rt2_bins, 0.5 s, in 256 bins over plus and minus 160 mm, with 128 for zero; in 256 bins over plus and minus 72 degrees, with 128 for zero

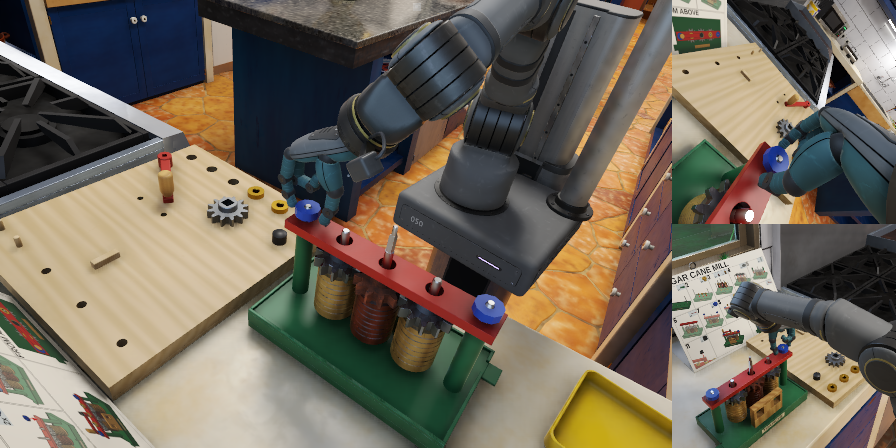R 527 -17 163, 0 -1 -100, 11 -99 1, 22, tips 13 15 105, 13 63 106, 6 36 62. Base. Camera 846 267 471, -63 -48 -61, -67 74 11

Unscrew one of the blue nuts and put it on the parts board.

0 128 127 128 128 128 128 215 128 133 128 128 122 128 128 128 128 128 128 128
